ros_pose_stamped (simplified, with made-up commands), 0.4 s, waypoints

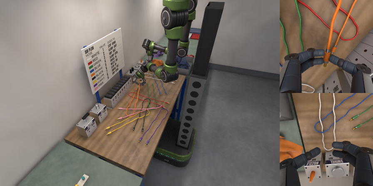R 398 -262 175, -11 0 -99, 1 100 0, 26, tips 0 -22 130, 12 21 131, -12 21 131. L 401 43 71, 5 2 -100, 90 44 6, 8, tips 0 13 127, 12 -12 130, -12 -13 130. Base. Camera -145 1180 969, 34 -71 -62, -91 -41 -3
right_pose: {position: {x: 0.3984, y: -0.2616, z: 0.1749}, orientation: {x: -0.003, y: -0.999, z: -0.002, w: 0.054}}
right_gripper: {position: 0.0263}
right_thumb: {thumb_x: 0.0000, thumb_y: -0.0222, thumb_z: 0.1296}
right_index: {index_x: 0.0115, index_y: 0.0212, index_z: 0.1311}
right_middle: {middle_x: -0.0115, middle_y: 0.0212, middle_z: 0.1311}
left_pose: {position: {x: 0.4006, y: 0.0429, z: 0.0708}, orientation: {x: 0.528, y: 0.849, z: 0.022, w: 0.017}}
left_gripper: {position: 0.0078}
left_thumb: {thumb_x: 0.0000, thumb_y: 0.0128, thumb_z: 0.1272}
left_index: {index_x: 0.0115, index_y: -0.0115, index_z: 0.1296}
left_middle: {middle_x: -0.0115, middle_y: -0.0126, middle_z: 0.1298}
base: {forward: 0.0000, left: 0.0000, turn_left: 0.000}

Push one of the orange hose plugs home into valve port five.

right_pose: {position: {x: 0.3992, y: -0.2616, z: 0.1746}, orientation: {x: -0.003, y: -0.999, z: -0.002, w: 0.054}}
right_gripper: {position: 0.0265}
right_thumb: {thumb_x: 0.0000, thumb_y: -0.0223, thumb_z: 0.1298}
right_index: {index_x: 0.0115, index_y: 0.0218, index_z: 0.1312}
right_middle: {middle_x: -0.0115, middle_y: 0.0219, middle_z: 0.1312}
left_pose: {position: {x: 0.4311, y: 0.1346, z: 0.0811}, orientation: {x: 0.208, y: 0.978, z: 0.006, w: 0.002}}
left_gripper: {position: 0.0000}
left_thumb: {thumb_x: 0.0000, thumb_y: 0.0011, thumb_z: 0.1201}
left_index: {index_x: 0.0115, index_y: -0.0015, index_z: 0.1245}
left_middle: {middle_x: -0.0115, middle_y: -0.0023, middle_z: 0.1248}
base: {forward: -0.0002, left: 0.0002, turn_left: 0.000}
